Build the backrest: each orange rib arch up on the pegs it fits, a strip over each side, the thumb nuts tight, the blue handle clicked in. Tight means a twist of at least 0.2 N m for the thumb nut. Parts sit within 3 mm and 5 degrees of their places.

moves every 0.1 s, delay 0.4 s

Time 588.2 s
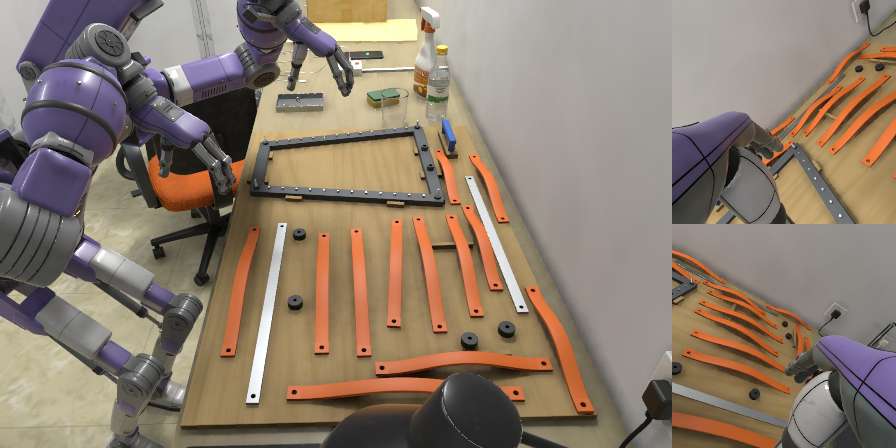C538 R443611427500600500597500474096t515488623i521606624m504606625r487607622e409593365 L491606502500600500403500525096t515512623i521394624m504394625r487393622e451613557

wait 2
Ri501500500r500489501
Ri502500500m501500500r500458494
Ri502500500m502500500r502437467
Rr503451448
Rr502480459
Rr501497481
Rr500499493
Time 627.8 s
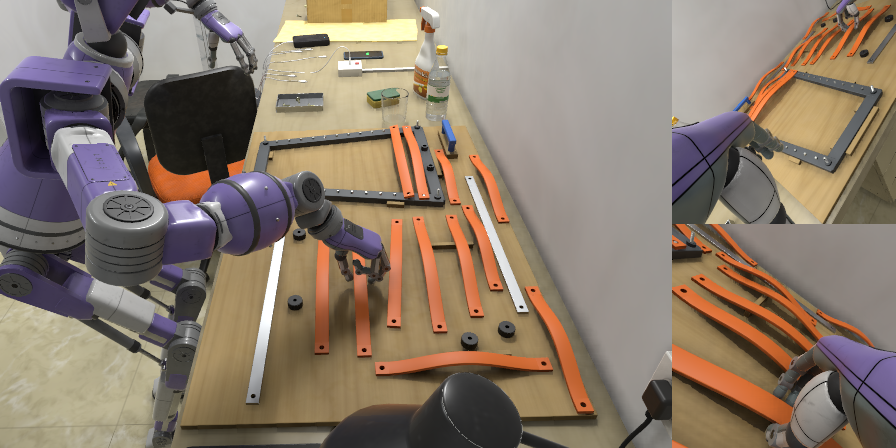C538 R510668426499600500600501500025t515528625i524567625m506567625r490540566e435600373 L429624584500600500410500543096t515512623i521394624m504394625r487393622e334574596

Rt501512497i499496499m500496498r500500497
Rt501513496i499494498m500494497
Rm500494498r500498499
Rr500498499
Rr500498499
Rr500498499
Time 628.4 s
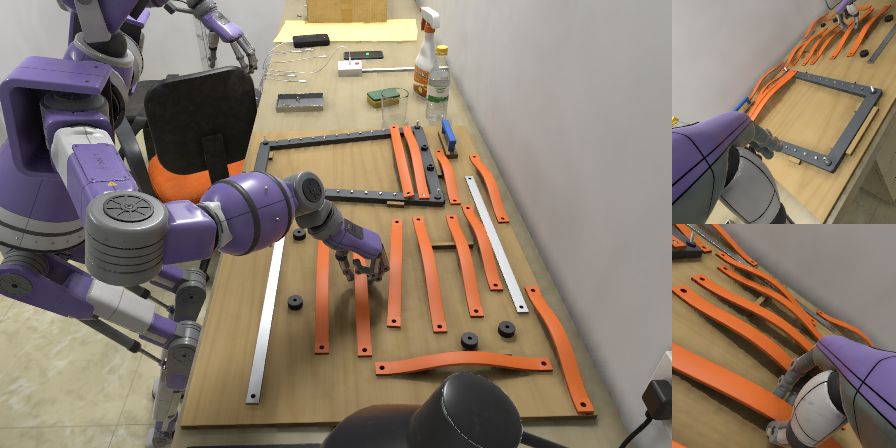C538 R510668426499600500600501500020t515531624i524565625m506565625r490540564e435600373 L429624584500600500410500543096t515512623i521394624m504394625r487393622e334574596

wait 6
R500496500
R500489500
R501474500
R501461502
R503460515500500499500
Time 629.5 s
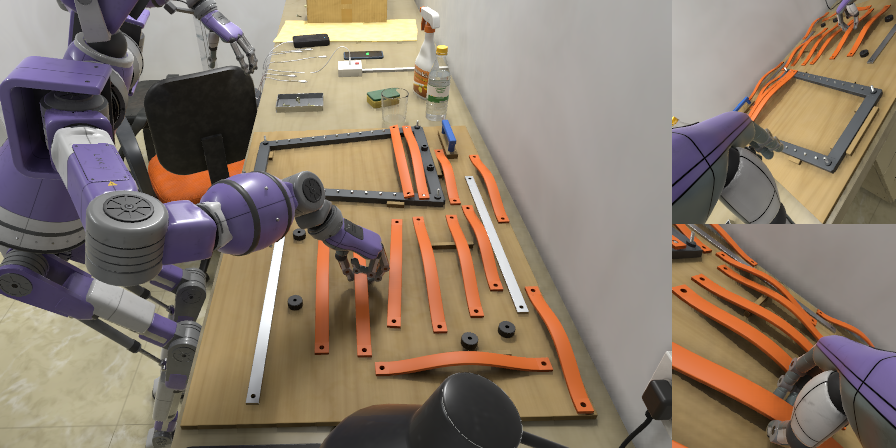C538 R510668426499600500600501500019t515531624i524565625m506565625r490536562e435600373 L429624584500600500410500543096t515512623i521394624m504394625r487393622e334574596

R504468531500500498500
R506483546499500497500e530497520
R507494554499500497500e536500527
R508500557500500496500e539504535
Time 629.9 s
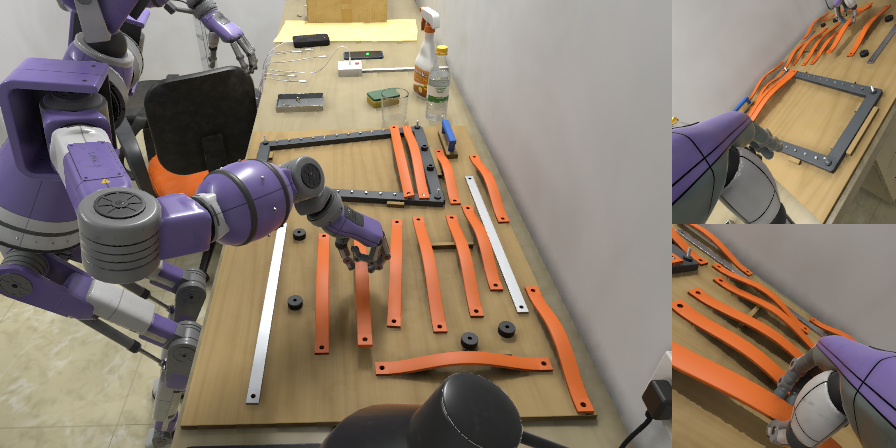C538 R510659426500600500600501499019t515531624i524565625m506565625r490536562e434598372 L429624584500600500410500543096t515512623i521394624m504394625r487393622e334574596

R508501557500500496500e537506538
R508501557500499496500e535505541
R508499557500499496500e532504543
R507499557501500496500e529504545
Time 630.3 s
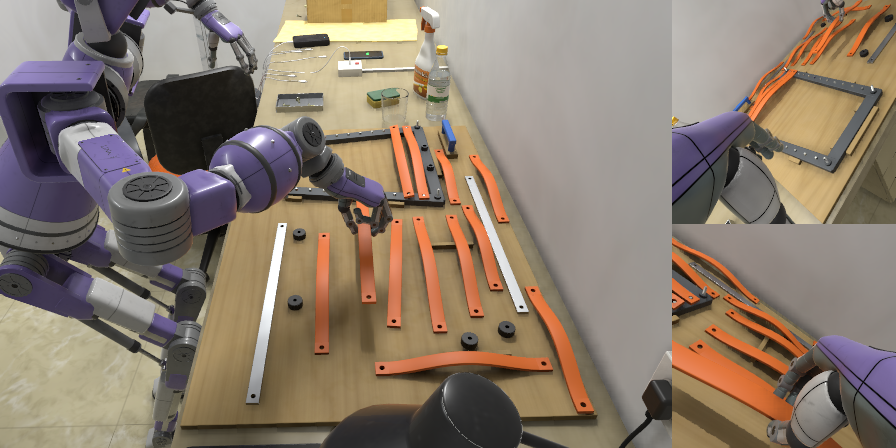C538 R512650443503600500600497500019t515531624i524565625m506565625r490536562e444596379 L429624584500600500410500543096t515512623i521394624m504394625r487393622e334574596

R507500556501500496500e525504547
R507501557500500496500e522505549
R507501557500500496500e519504552
R507500556500500496500e515503553
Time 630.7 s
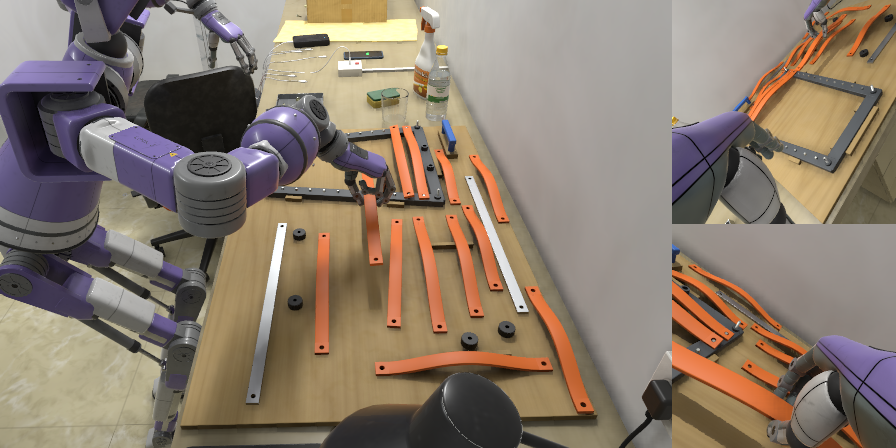C538 R516650466509600499600491500019t515531624i524565625m506565625r490536562e459598396 L429624584500600500410500543096t515512623i521394624m504394625r487393622e334575596

R508499557500499496500e511503554
R508499556500499496500e506504552
R507500557501499495500e503504556
R507501556501500495500e499503555
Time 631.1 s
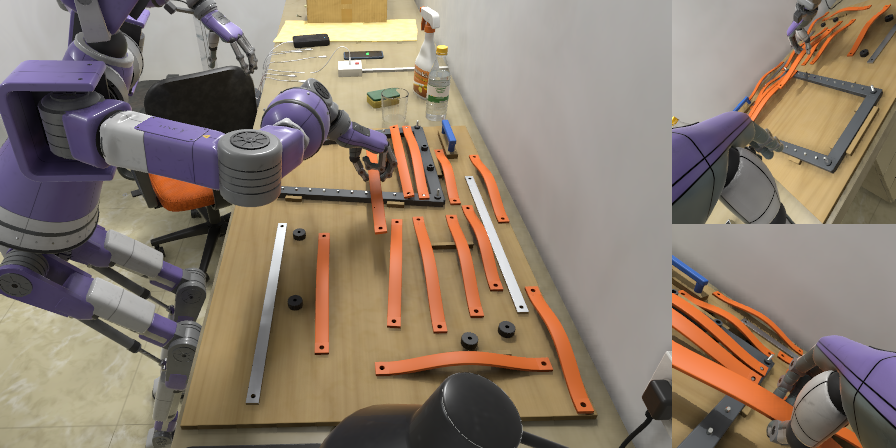C538 R520650489514599500599486500019t515531624i524565625m506565625r490536562e469600416 L429624584500600500410500543096t515512623i521394624m504394625r487393622e334574596

R507502556501500496500e495503557
R509507553500500496500e490505557
R510514544500499496500
R511524527
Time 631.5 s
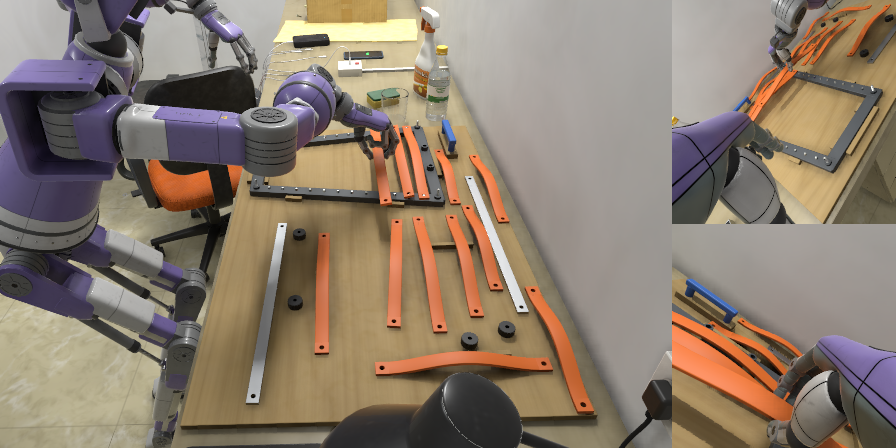C538 R524650513519598500598481501019t515531624i524565625m506565625r490536562e472601439 L429624584500600500410500543096t515512623i521394624m504394625r487393622e334574596

R510527509e491523515
R507520500e495519505
R503509499
hold
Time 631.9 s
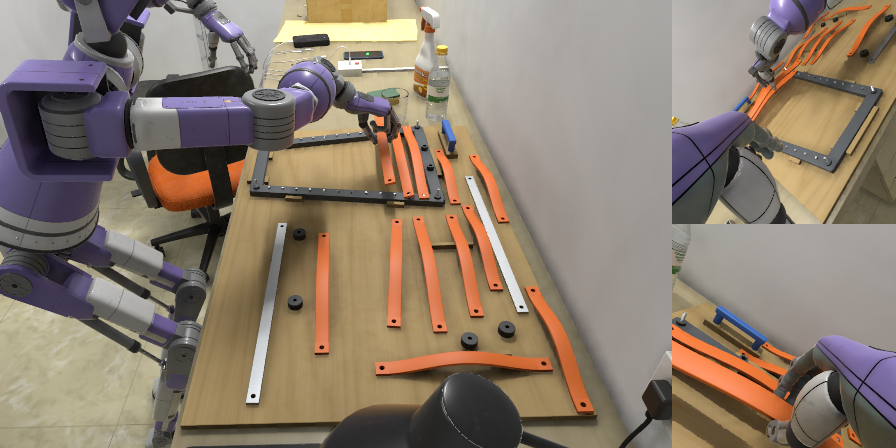C538 R527653534524597500597476501019t515531624i524565625m506565625r490536562e469604462 L429624584500600500410500543096t515512623i521394624m504394625r487393622e334574596

hold
R499501498500501499500
R499503498499501499500
R499503499499501499500
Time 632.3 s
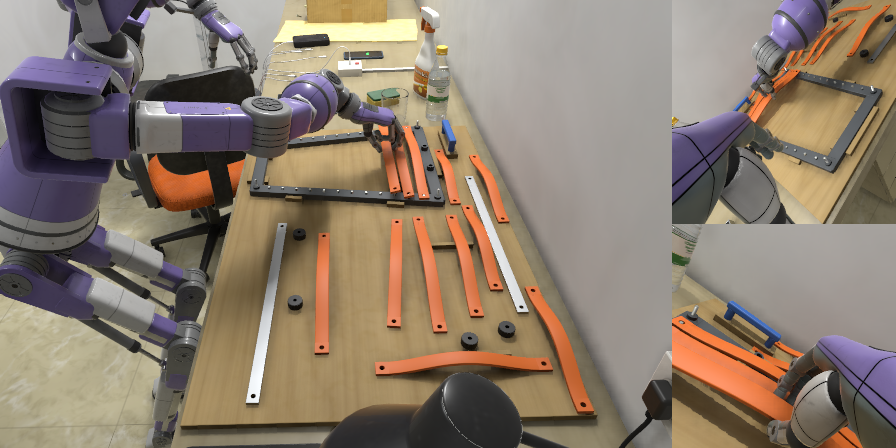C538 R530661536525597500597475501019t515531624i524565625m506565625r490536562e466610466 L429624584500600500410500543096t515512623i521394624m504394625r487393622e334575596

R500502500
R500502500
R500503499
R500504499
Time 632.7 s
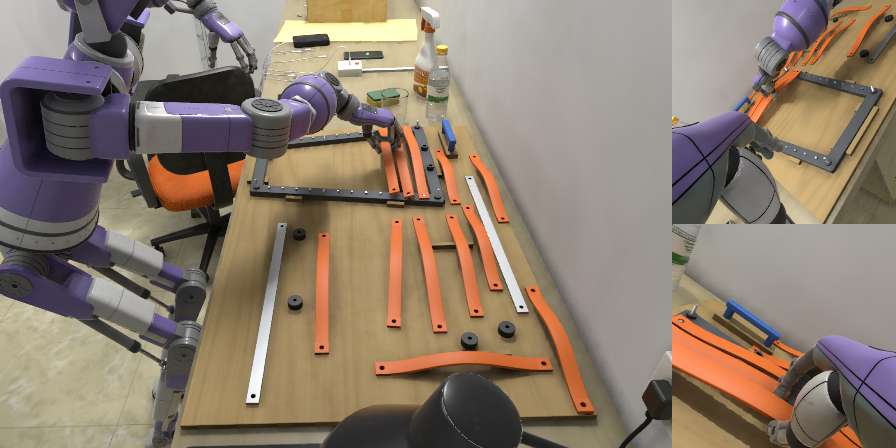C538 R530661536526597500597474500019t515531624i524565625m506565625r490536562e466610466 L429624584500600500410500543096t515512623i521394624m504394625r487393622e334575596

R500504500
R500503500
hold
hold
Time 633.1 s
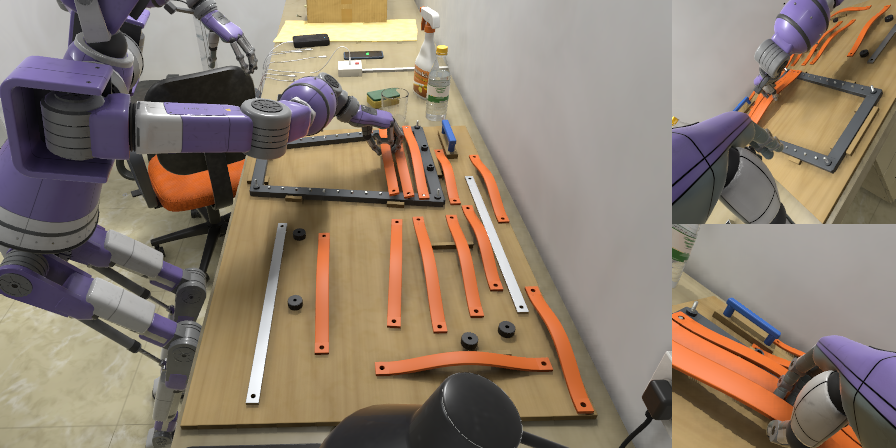C538 R530662536526597499597474500019t515531624i524565625m506565625r490536562e466611466 L429624584500600500410500543096t515512623i521394624m504394625r487393622e334575596

Rt500506498i500497499m500497499
Rt500499500i500499500m500499500
Ri500501500m500501500
Rt500499500i500502500m500502500
R500498500t500498500i500502500m500502500
R500492499t500497500i500503500m500503500
R501477495t500494500i500505500m500504500r500501502
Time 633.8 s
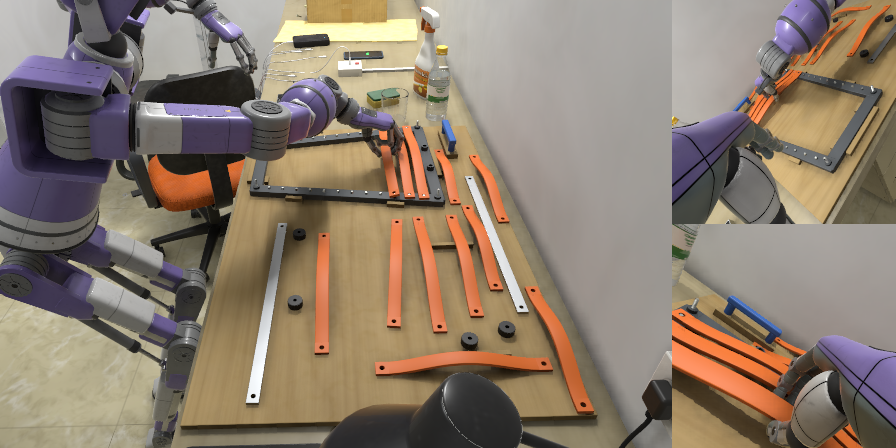C538 R530663536526597499597474500021t515529624i524566625m506566625r490536562e466612466 L429624584500600500410500543096t515512623i521394624m504394625r487393622e334575596

R502466488500500501500i500503500r500502503
R505472470500500502500t500496500r500503503e513484467
R508486453500500504500e513490452
R510497442500500505500e510496444
R510500442500500505500e505498444
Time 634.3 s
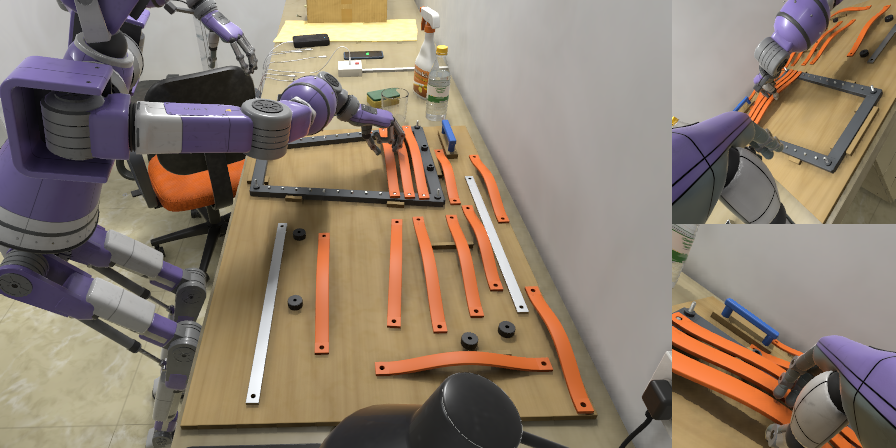C538 R530660535526597499597474500029t515526624i524570625m506570625r490537563e467610465 L429624584500600500410500543096t515512623i521394624m504394625r487393622e334575596

R509500441500500505500e502498446
R509500442500501505500e498497449
R510500442500501505500e495496451
R510500442500500505500e492496453
